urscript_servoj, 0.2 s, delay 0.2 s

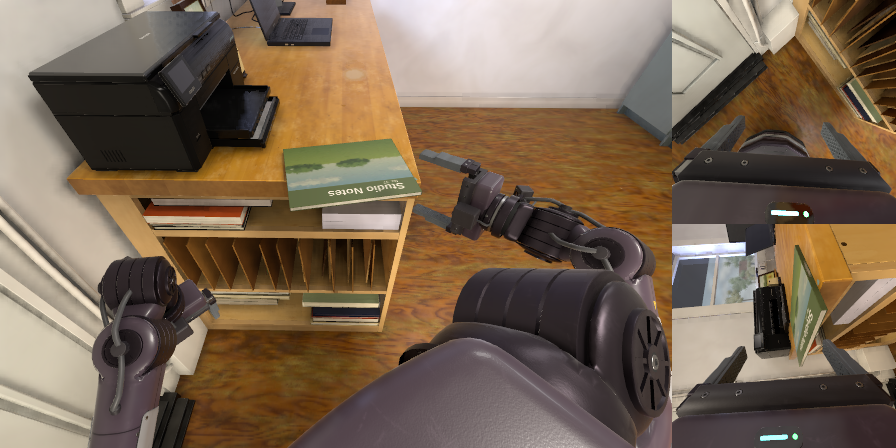R joints -44 6 80 134 -55 21 -40, 312 -477 852, 99 6 -9, -9 -1 -100, 109. L joints 20 -5 -38 98 6 -110 33, 478 -25 661, 17 1 -98, 1 -100 -1, 110. Torso joints 493. Head -44 46. Camera 109 -57 1205, 50 -48 -72, -69 -72 0
servoj([-0.7702, 0.1004, 1.3918, 2.3318, -0.9617, 0.3665, -0.6945]) # right
rq_move(1) # right
servoj([0.3538, -0.0924, -0.6596, 1.7121, 0.0965, -1.9128, 0.5778]) # left
rq_move(0) # left
set_torso([0.493])
set_head([-0.7674, 0.8049])

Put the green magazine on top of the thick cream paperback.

servoj([-0.7596, -0.0207, 1.2370, 2.2006, -0.9317, 0.4687, -0.9683]) # right
rq_move(80) # right
